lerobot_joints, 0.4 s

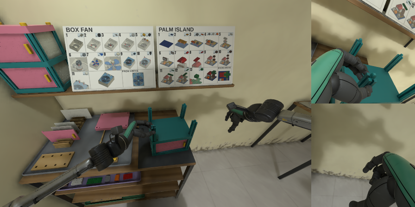R joints 88 94 -102 115 -128 49 -118, 439 -436 992, 3 6 -100, 92 -39 0, 44, tips 15 6 125, 15 87 125, 6 43 75, -10 40 66, -21 39 60. L joints 20 47 -52 127 3 -32 117, 413 -26 1034, 16 -91 -39, -99 -17 -1, 15, tips 15 -31 124, 24 -60 125, 6 -61 125, -10 -43 56, -22 -41 51. Torso joints 355. Base. Head -6 36. Camera 101 -9 1426, 79 -9 -61, -11 -99 0
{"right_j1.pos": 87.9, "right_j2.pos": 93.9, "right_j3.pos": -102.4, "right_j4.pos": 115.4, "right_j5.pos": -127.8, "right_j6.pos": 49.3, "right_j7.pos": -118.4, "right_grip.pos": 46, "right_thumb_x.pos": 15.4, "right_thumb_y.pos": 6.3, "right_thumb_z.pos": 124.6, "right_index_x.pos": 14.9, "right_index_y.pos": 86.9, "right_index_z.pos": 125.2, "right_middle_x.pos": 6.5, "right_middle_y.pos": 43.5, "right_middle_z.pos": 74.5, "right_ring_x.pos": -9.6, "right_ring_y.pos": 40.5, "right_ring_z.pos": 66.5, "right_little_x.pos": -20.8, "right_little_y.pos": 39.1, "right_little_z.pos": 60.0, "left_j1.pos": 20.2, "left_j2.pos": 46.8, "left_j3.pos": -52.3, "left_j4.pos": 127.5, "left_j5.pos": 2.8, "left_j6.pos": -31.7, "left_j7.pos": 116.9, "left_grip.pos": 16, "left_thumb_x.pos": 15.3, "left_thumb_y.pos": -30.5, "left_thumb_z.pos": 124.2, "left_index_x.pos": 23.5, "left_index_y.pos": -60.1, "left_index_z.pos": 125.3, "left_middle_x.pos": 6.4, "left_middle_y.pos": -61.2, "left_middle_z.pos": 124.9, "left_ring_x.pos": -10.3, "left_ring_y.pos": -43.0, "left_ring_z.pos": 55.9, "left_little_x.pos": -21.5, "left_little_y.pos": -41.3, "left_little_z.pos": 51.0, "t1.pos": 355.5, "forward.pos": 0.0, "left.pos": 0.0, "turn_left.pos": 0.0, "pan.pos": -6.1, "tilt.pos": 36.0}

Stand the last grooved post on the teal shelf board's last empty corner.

{"right_j1.pos": 87.9, "right_j2.pos": 93.9, "right_j3.pos": -102.4, "right_j4.pos": 115.4, "right_j5.pos": -127.8, "right_j6.pos": 49.3, "right_j7.pos": -118.4, "right_grip.pos": 46, "right_thumb_x.pos": 15.3, "right_thumb_y.pos": 6.4, "right_thumb_z.pos": 124.6, "right_index_x.pos": 14.8, "right_index_y.pos": 87.5, "right_index_z.pos": 125.3, "right_middle_x.pos": 6.5, "right_middle_y.pos": 43.5, "right_middle_z.pos": 74.6, "right_ring_x.pos": -9.7, "right_ring_y.pos": 40.6, "right_ring_z.pos": 66.5, "right_little_x.pos": -20.7, "right_little_y.pos": 39.1, "right_little_z.pos": 60.0, "left_j1.pos": 20.2, "left_j2.pos": 46.8, "left_j3.pos": -52.3, "left_j4.pos": 127.5, "left_j5.pos": 2.8, "left_j6.pos": -31.7, "left_j7.pos": 116.9, "left_grip.pos": 18, "left_thumb_x.pos": 15.4, "left_thumb_y.pos": -29.5, "left_thumb_z.pos": 124.2, "left_index_x.pos": 23.7, "left_index_y.pos": -61.1, "left_index_z.pos": 125.3, "left_middle_x.pos": 6.5, "left_middle_y.pos": -62.2, "left_middle_z.pos": 124.9, "left_ring_x.pos": -10.5, "left_ring_y.pos": -43.3, "left_ring_z.pos": 55.4, "left_little_x.pos": -20.9, "left_little_y.pos": -40.9, "left_little_z.pos": 51.4, "t1.pos": 355.5, "forward.pos": 0.0, "left.pos": 0.0, "turn_left.pos": 0.0, "pan.pos": -6.1, "tilt.pos": 36.0}
